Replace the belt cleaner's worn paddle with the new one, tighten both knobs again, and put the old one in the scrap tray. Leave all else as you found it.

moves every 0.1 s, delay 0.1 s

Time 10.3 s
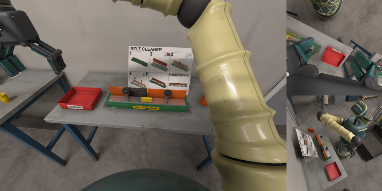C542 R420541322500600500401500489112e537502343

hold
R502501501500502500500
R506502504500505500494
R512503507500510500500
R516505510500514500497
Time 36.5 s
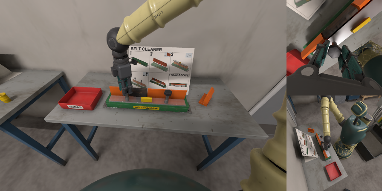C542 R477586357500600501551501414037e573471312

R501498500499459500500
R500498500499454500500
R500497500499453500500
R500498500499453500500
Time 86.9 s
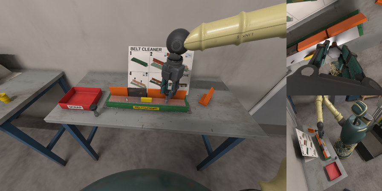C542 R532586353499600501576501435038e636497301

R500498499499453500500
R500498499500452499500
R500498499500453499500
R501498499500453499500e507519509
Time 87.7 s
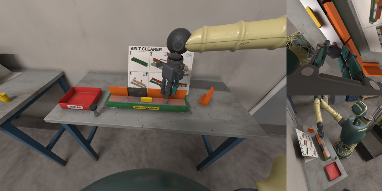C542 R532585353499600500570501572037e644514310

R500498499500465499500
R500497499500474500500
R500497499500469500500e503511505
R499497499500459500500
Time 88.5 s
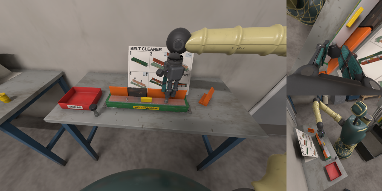C542 R531585353500600500458500591037e646524315

R500498498500453500500e503514506
R500498498500453500500
R500498498500453500500
R499497498500453500500
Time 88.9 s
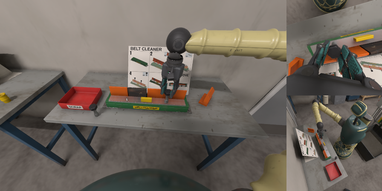C542 R531585353500600500409500542037e647529318

R499497498500453500500
R499498498500453500500
R499498498500453500500e502513505
R500498498500456500500
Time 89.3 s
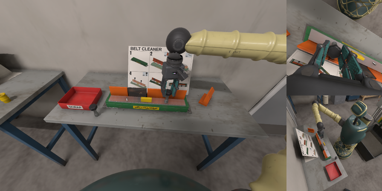C542 R531585352501600500402501482037e647532319

R500498498500472500500
R500498498500490500500
hold
hold
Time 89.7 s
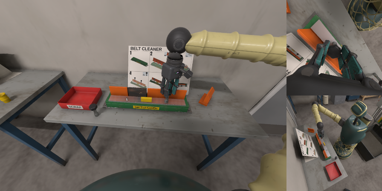C542 R531585352500600501414501450037e647535321

R500498498500501500520
hold
hold
R499499500
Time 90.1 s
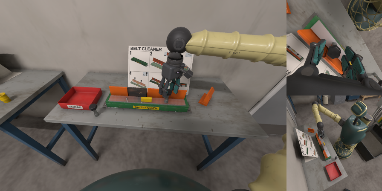C542 R531584352500600501413501450057e647535321

hold
R499502500500506500500
R499503499500514500500
R500502499500530500500
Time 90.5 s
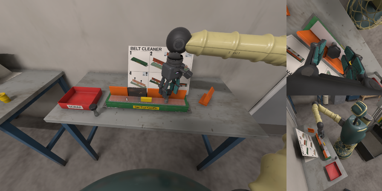C542 R531585352500600500409500459058e647534320

R500500500500544500500
R500499500500551500500e500490496
R499499500500552500500
R500500500500552500500
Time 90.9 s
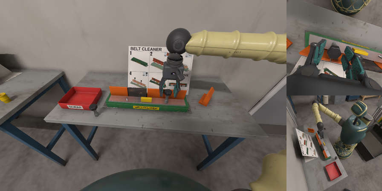C542 R531586352500600500402500520058e647532319

R500500499500552500500
R499499499500553500500
R500499500500553500500e499490494
R500499501500552500500
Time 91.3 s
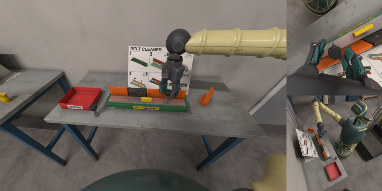C542 R531586353501600500454501589058e646525316

R500499500500552500500
R499498500501552500500
R498499500501552500500
R499500500500553500500e497487494
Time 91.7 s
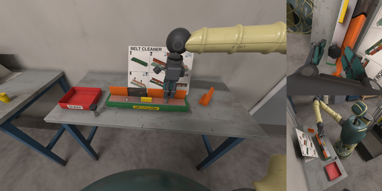C542 R531585353500600500520500598058e645520314

R500500500500552500500
R500500500500552500500
R499499500500553500500
R500499500500552500500e495484492
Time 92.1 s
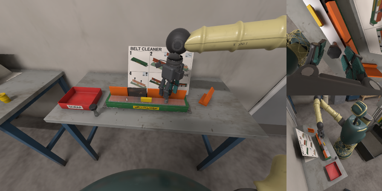C542 R532585353500600499584500554058e643513310

R500499500500552500500
R500500500500552500500
R499499500501552500500
R499499500501552500500e491481489
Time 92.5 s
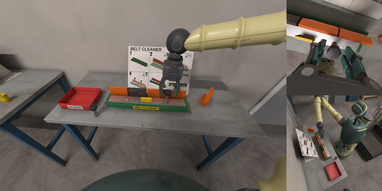C542 R532586353500600500595500470058e639503305

R500499499500553500500
R501500500500553500500
R500499500500552500500
R499499499500552500500e485477487
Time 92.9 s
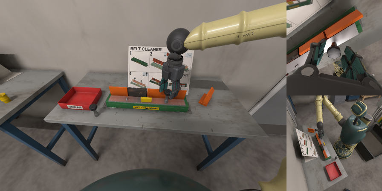C542 R532586353499600500553501415058e636496301

R500499499500548500500
R500500500500530500500
R500499500500511500500
R500500500
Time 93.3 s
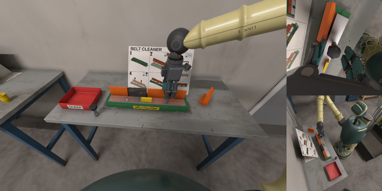C542 R532585352499600501499501400058e630487296

R500500500500500500460
R499500499500499500460
R499500500500499500460
R500501499500500499462
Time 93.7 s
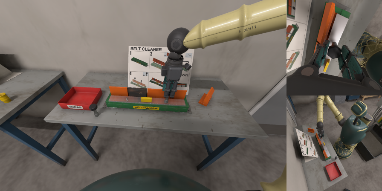C542 R532585352499600501500501400038e630487296

hold
hold
hold
hold
R500500499499492500500
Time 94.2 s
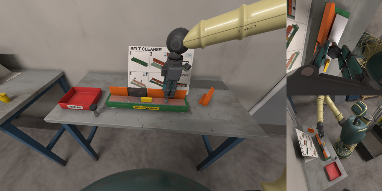C542 R532585352500600501500501400037e629487296

R499499500499482500500
R499499500500469500500
R499499500500459500500
R499499499499454500500e516525514
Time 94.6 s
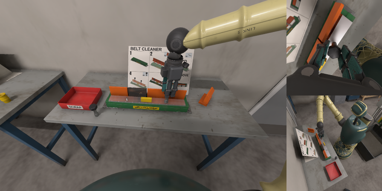C542 R532585353500600501525501403037e632490298

R499499499499453500500
R499499499499453500500
R499499499499453500500
R499499499499453500500
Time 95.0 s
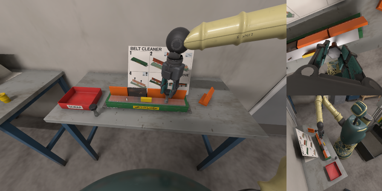C542 R532585353500600501582501442037e637500303

R499500499499452500500
R500500499499453500500e508520511
R500500499499453500500
R500500498499453499500
